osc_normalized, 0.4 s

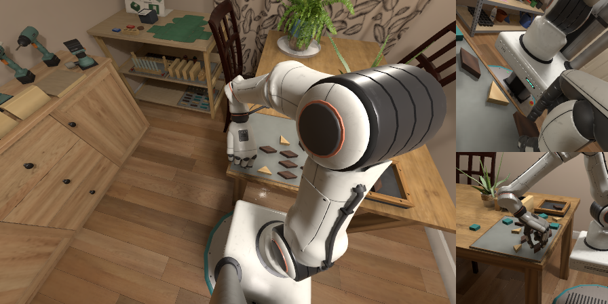R 344 193 60, 0 1 -100, -92 -39 0, 13, tips 21 41 176, 22 90 178, 9 62 97, -14 58 86, -30 57 78. Base. Camera 7 176 668, 50 14 -85, 27 -96 0

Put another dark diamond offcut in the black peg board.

[0.001, -0.001, 0.055, 0.000, 0.000, 0.000, 1.00, 0.000, 0.000, 0.000, 0.000, 0.000, 0.000, 0.001, 0.001, -0.026, -0.005, 0.005, -0.022, -0.004, 0.008, -0.020, 0.000, 0.000, 0.000]
